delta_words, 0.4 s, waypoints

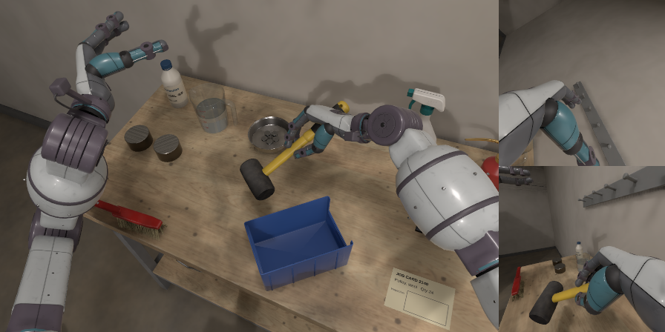R 29 708 603, -61 79 -5, -35 -21 91, 11, tips 21 41 152, 33 72 154, 9 74 154. L -265 383 642, 71 -9 70, 70 2 -71, 119, tips 21 14 152, 30 -130 154, 6 -130 154. Camera 968, -10 78 61, 99 12 0

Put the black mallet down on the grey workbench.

R left 29 down 56 away 51 tipnear 7 cw 8 close 11t506529488i497485494m499486493 L right 0 tipaway 0t500500500i500500500m500500500
